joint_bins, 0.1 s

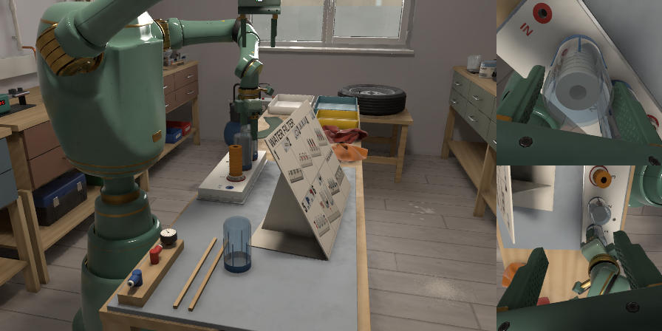R joints 128 2 -99 68 -97 118 100, 461 24 443, 0 0 -100, -97 -26 0, 67. L joints 100 39 -114 116 109 -83 138, 401 161 142, 0 1 -100, 60 -80 -1, 67. Torso joints 380. Base. Camera 707 -1131 539, -22 91 -36, 97 23 0

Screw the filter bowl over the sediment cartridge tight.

128 128 128 128 128 128 128 155 128 128 128 129 127 129 132 125 128 128 128 128
